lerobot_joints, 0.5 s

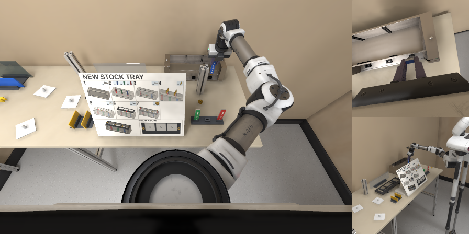R joints 53 88 -84 66 -99 75 14, 922 -221 130, 35 -1 -94, -1 -100 0, 21. Torso joints 687. Base. Head 0 57. Camera 240 0 614, 54 0 -84, 0 -100 0
{"j1.pos": 52.6, "j2.pos": 88.5, "j3.pos": -83.8, "j4.pos": 65.6, "j5.pos": -98.8, "j6.pos": 75.2, "j7.pos": 13.9, "grip.pos": 19, "t1.pos": 686.5, "forward.pos": 0.0, "left.pos": 0.0, "turn_left.pos": 0.0, "pan.pos": 0.0, "tilt.pos": 57.3}

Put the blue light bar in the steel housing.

{"j1.pos": 52.3, "j2.pos": 87.1, "j3.pos": -84.8, "j4.pos": 65.1, "j5.pos": -99.9, "j6.pos": 73.4, "j7.pos": 13.8, "grip.pos": 0, "t1.pos": 686.6, "forward.pos": -0.2, "left.pos": 0.0, "turn_left.pos": 0.0, "pan.pos": 0.1, "tilt.pos": 57.3}
